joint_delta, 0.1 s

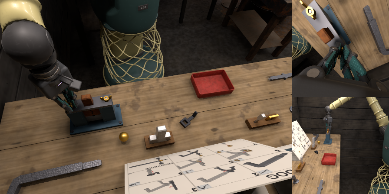R joints 159 23 -9 99 -22 -58 -32, 695 -490 145, -1 -1 -100, 44 -90 0, 12. Torso joints 431. Base. Camera 1058 -406 629, -48 25 -84, 43 90 1

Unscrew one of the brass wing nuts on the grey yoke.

R510567557500411469270488 B500500500
